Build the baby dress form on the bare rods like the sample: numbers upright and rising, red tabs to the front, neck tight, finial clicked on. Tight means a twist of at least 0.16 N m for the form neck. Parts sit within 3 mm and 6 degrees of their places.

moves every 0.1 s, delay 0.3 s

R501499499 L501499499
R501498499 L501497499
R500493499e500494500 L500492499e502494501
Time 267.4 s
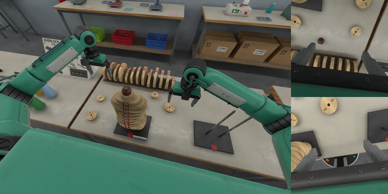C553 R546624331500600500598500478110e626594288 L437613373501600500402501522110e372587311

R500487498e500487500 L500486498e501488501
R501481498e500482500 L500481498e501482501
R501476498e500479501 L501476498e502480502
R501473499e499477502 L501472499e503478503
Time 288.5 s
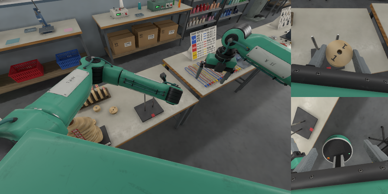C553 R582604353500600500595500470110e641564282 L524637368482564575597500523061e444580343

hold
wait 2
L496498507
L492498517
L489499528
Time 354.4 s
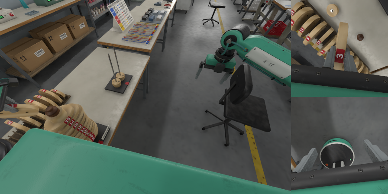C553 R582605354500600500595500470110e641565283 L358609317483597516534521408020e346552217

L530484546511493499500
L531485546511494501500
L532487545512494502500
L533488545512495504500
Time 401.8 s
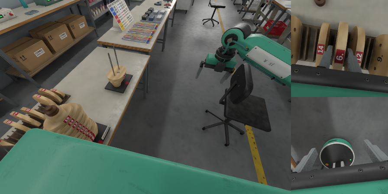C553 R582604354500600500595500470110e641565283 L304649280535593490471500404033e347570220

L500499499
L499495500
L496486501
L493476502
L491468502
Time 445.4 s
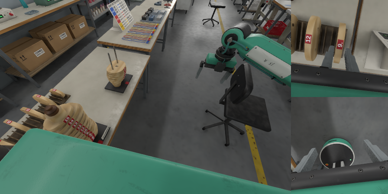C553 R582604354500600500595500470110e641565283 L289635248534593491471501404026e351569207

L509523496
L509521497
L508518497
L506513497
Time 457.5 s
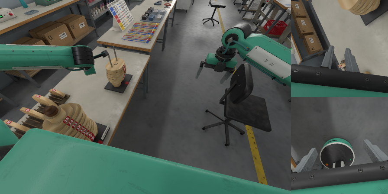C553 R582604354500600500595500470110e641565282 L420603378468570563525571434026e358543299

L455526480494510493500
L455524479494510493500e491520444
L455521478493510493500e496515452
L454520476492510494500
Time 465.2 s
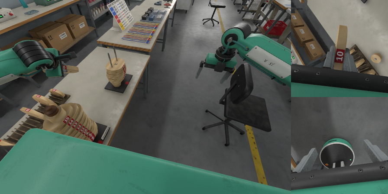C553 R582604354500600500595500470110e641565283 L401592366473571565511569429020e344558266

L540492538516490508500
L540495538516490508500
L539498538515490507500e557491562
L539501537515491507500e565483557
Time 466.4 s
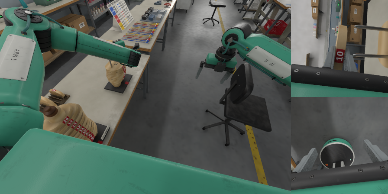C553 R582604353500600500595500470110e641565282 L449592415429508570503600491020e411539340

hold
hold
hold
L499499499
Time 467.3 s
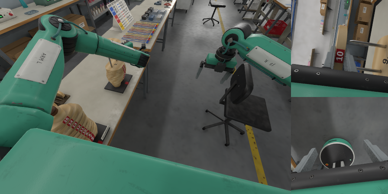C553 R582604353500600500595500470110e641565282 L456595421425499566499600500020e428545344

L499499499
hold
L499500499
L499507499
L498514499
L498519499500501500500
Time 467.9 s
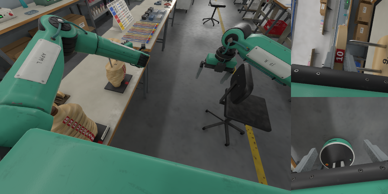C553 R582604353500600500595500470110e641565282 L456595422425500566499600500020e427545344

L499521499
L500526499
L500533499
L500536499
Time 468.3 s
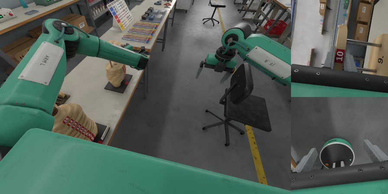C553 R582604353500600500595500470110e641565282 L455600422425500567499600500020e428549345

L499537499
L499529499
L500521499
L500509499
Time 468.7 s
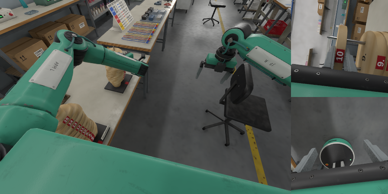C553 R582604353500600500595500470110e641565282 L455614422426500567500600500020e431558346

hold
hold
hold
hold
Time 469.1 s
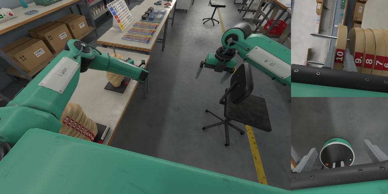C553 R582604353500600500595500470110e641565282 L455624422425500567500600500020e434565345

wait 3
L499498499501500500514
L499498499501500500506
L499500499500500500500
hold
L504498497
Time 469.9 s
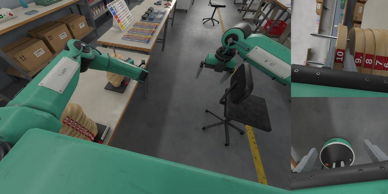C553 R582604353500600500595500470110e641565282 L455623422425500567500600500028e434565345

L512499495
L521499492
L530498489
L529498489
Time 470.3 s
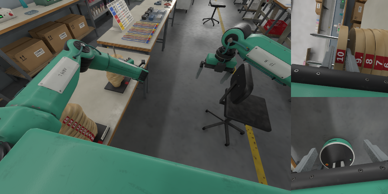C553 R582604353500600500595500470110e641565282 L455623422425501566500600500026e434565345

L518496491500501500500e514497500
L505494489498502499500e504486501
L495490484495504498500e489476501
L486486476492505497500
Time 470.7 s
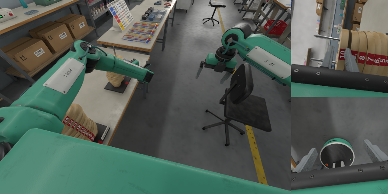C553 R582604353500600500595500470110e640565282 L465623419426500567500600500026e440566346

L478482470490507495500
L472481467488508495500
L468479465487509495500
L466480465486510494500
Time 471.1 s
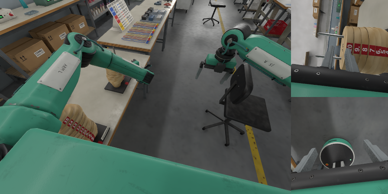C553 R582605353500600500595501470110e641565282 L464621412429507571502600493026e435557346

L465482465486510494500e433475473
L462484465486510494500e431482466
L461487466486510494500
L460489468485510494500e426497450
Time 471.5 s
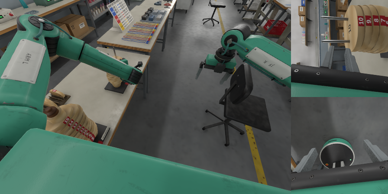C553 R582605353500600500595500470110e641566282 L452612398441525577508596474026e411543340

L458494469485510493500e422517439
L456498472485511493500e424531429
L454501475485511493500e434535423
L453505477486510493500e447534422
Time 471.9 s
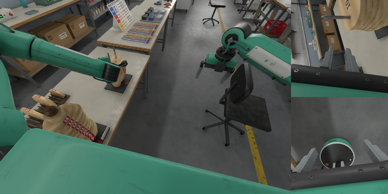C553 R582604354500600500595501470110e641565282 L436606384456546577510588454026e380536323

L453510481487510494500
L452515485487509494500
L453519489487509494500
L453521492487509494500
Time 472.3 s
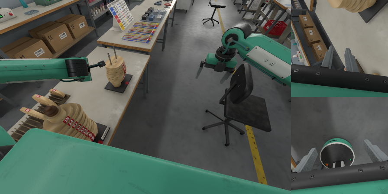C553 R582604354500600500595500470110e641565282 L418606374473566571510575434026e352550291

L452521493488509494500e493518461
L451520493488509493500e496515470
L451518493487509493500e498509480
L451517493487509493500e499503489
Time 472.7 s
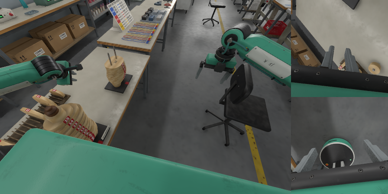C553 R582604354500600500595500470110e641565283 L397614369489580559506560420026e344559265

L451516493487509493500e500502497
L451515493487510493500e500498504
L451513494487510493500e501495513
L451513494487510493500
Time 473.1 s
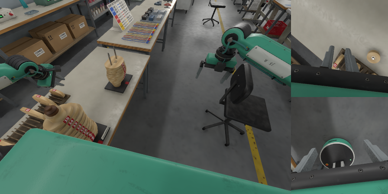C553 R582604354500600500595500470110e641565283 L376622367505590544500544410026e342564255

L450512495487510493500
L450511494486510493500
L449509494486510493500
L452507495488509494500
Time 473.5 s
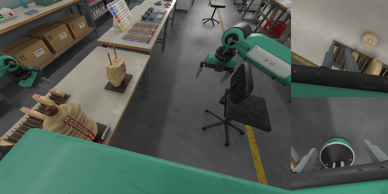C553 R582603354500600500595500470110e641565283 L354629365520595524491526404026e343562259

L458506495489508495500
L466504496491507496500
L477502497494505497500
L487500497496503499500
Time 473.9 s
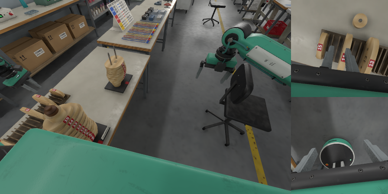C553 R582603354500600500595500470110e641565282 L333634363533595502479509403026e347556277

L495499498
hold
L501499498500500500500
hold
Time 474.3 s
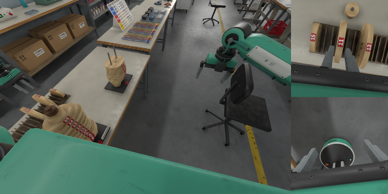C553 R582604354500600500595500470110e641565282 L323636362538592490472501404026e354558294

hold
L504505497500500500507
L508512495
L511518494499500501500
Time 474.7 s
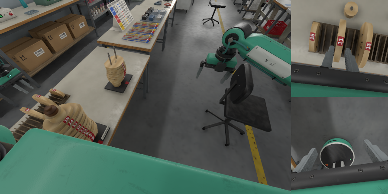C553 R582603354500600500595500470110e641565282 L322636362538592490471501404026e355558296

L511521494
L511523495
L511522495
L509518496e500512500
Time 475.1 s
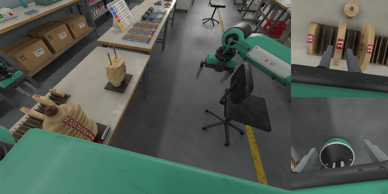C553 R582603354500600500595500470110e641565282 L325641361537592489471500404033e354559294

L506513496e501509499
L503506497
L502500499
hold
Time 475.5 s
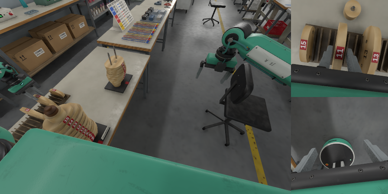C553 R582603354500600500595500470110e641565282 L329650360537592488471500404033e354562293

hold
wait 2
L502498498
hold
hold
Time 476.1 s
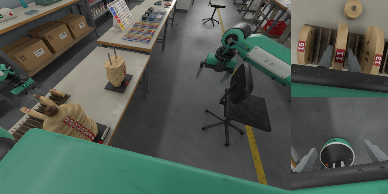C553 R582604354500600500595500470110e641565282 L329653360537592489471500404033e354563293

hold
L501498499500501500467
hold
hold
hold
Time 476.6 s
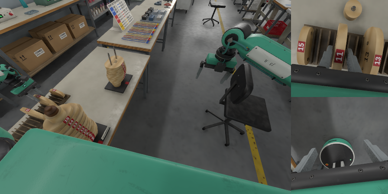C553 R582604354500600500595500470110e641565282 L330653359537592489471500404033e353563293

L499494499
L496486500
L492476501
L490468502501499500500
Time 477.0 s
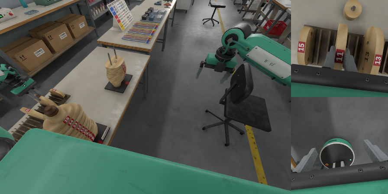C553 R582604354500600500595500470110e641565282 L330653359537592488471500404020e354563293

L494464505502498501500
L501462509504497502500
L511462513507495504500
L522463516510493507500
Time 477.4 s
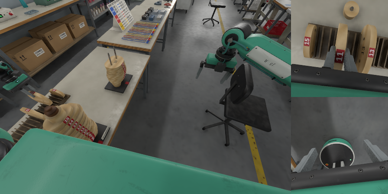C553 R582604354500600500595500470110e641565282 L326643361537592489472500404020e353561292

L531464519512491508500
L536465521514490508500
L537467521515490508500
L539468522515489509500
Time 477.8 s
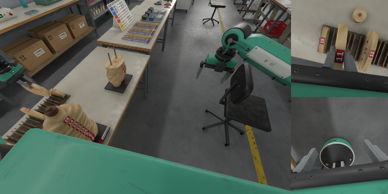C553 R582604354500600500595500470110e642565282 L332627367529596503479509403020e348556281

L539469522514489508500
L540470522514489508500
L540471522515489508500
L542472522515490507500
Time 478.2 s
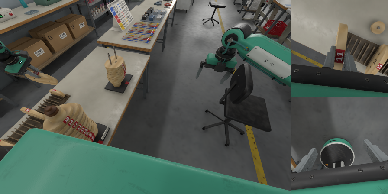C553 R582604354500600500595500470110e641565282 L347614377514595526492527404020e344557269

L543473522515490507500
L543474522515489507500
L545475523515489507500
L545476523515489506500
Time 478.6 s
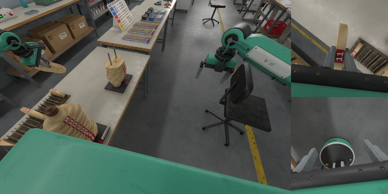C553 R582604354500600500595500470110e641565282 L364603386498588547502547412020e344557268

L546478523515489506500e514488536
L547479522516489506500e518485542
L548481522516489506500
L548485521516489506500
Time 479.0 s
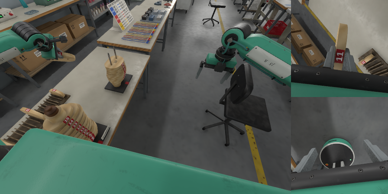C553 R582604354500600500595500470110e641565282 L382593397481575563511565425020e347555278

L548489520515489507500
L547492518515489507500
L548495517515489507500e544493554
L548498515515489507500
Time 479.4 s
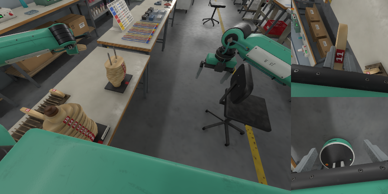C553 R582604354500600500595500470110e641565282 L402587406464557573515581444020e355549296

L548501514515488508500
L549505513515488508500e565494550
L548508512514489508500e575487547
L548507512514489509500e582485541
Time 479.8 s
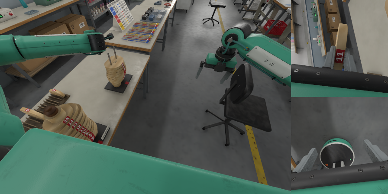C553 R582604354500600500595500470110e641565282 L422585414446537576514593465020e372546318

L545509509513489508500e582492533
L540510507512491507500e573503524
L531509505509493506500e561507516
L522507503507495504500e546508510
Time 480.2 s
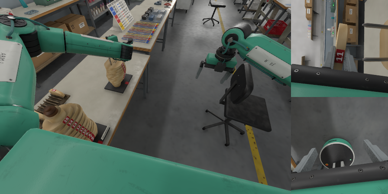C553 R582604354500600500595500470110e641565282 L442590419430514570506599487020e401542337

L513503501504497502500
hold
hold
hold
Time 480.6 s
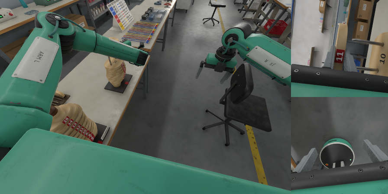C553 R582604353500600500595500470110e641565282 L454594421423500564500600500020e427543344

L499498499501500501500
hold
L500499499
L499503499500500500500
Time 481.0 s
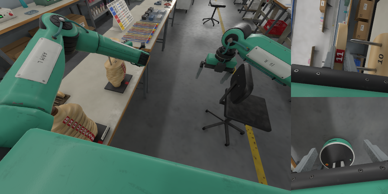C553 R582604353500600500595500470110e641565282 L455594422423500564500600500020e429544345

L499510499
L498516499
L499518499
L499520499
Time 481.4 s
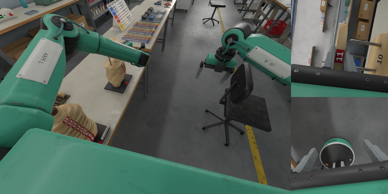C553 R582604353500600500595500470110e641565282 L455595422423499564499600500020e429545345

L499522499
L500528499
L500531499
L500528499500501500500
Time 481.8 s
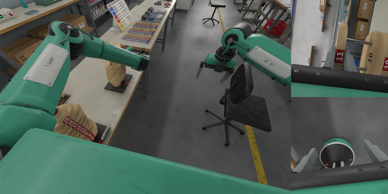C553 R582604353500600500595500470110e641565282 L454604422423499563499600500020e431550345

L500521499
L500513499
hold
hold
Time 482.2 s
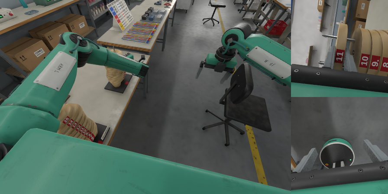C553 R582604353500600500595500470110e641565282 L454616422423500564500600500020e434559346

hold
L500499499500500500515
L500499499500500500506
hold
hold
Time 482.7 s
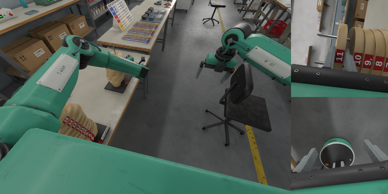C553 R582604353500600500595500470110e641565282 L454619422423500564500600500020e435561346

L504499498
L512499495
L522499492
L531499490
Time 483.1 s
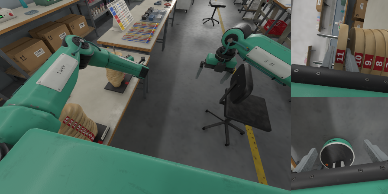C553 R582604354500600500595500470110e641565282 L455619422423501564500600500025e435561346

L532498488
L518496490500500500500
L504493489497502498500
L493488485495504497500
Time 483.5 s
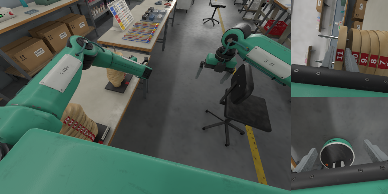C553 R582604353500600500595500470110e641565282 L462619420423500564500600500026e440562346

L484482479493506496500
L477477474490507495500
L472474471488508495500
L468475468488509494500
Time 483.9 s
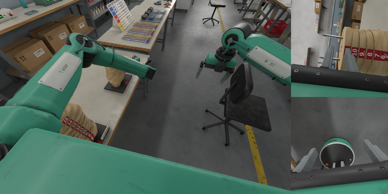C553 R582604353499600500595501470110e640565282 L465616415425504566502600496026e437558346

L465477466487509493500
L464479465487509493500
L464482465487510494500
L463485463487510493500
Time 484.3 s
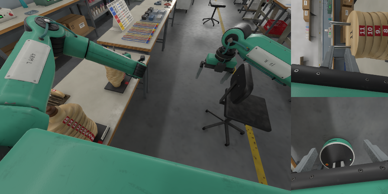C553 R582604353500600500595501470110e641565282 L455606404435520573508598480026e415543342

L462488462487510493500e433490451
L462492461487510493500e430506443
L462496461487511493500e431529435
L460498461487511493500e435538426
